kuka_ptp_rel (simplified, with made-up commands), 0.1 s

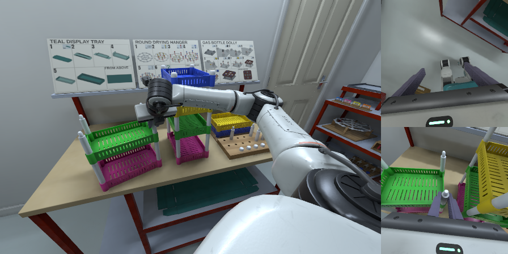R joints 93 63 -82 111 -127 86 72, 582 -375 240, 64 -30 -71, -42 -91 0, 20. L joints 101 36 -71 130 -66 103 -82, 281 117 232, 0 0 -100, 0 -100 0, 128. Torso joints 354. Base. Head -51 30. Camera 127 -70 528, 55 -67 -50, -77 -63 0

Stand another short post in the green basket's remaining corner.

R: GRIP(30.4)
